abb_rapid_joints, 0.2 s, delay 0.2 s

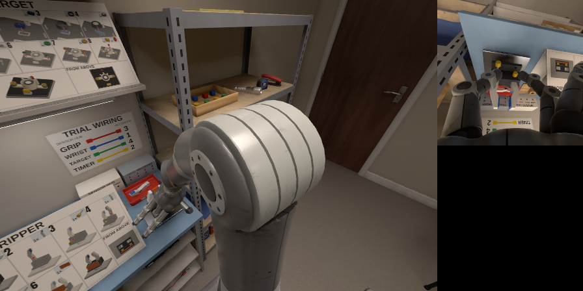R joints 50 -1 47 138 15 29 -134, 483 19 139, 34 13 -93, -25 97 4, 33, tips 0 -29 176, 30 123 158, 0 27 178, -30 123 158. Torso joints 687. Base. Camera 10 104 772, 65 -48 -59, -59 -80 0
MoveAbsJ [49.8,-0.9,46.5,138.0,15.1,28.8,-133.7], vmax, fine, tool0;
g_MoveTo 32.8;
Set_thumb [0.0,-29.3,175.7];
Set_index [30.3,123.3,158.3];
Set_middle [0.0,26.9,177.7];
Set_ring [-30.3,123.2,158.5];
Set_torso [686.6];
Set_base [0.0,0.0,0.0];

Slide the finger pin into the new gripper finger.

MoveAbsJ [49.9,0.6,45.2,138.9,20.6,27.5,-145.5], vmax, fine, tool0;
g_MoveTo 32.9;
Set_thumb [0.0,-29.4,175.7];
Set_index [30.3,124.3,157.7];
Set_middle [0.0,26.6,177.8];
Set_ring [-30.3,124.4,157.4];
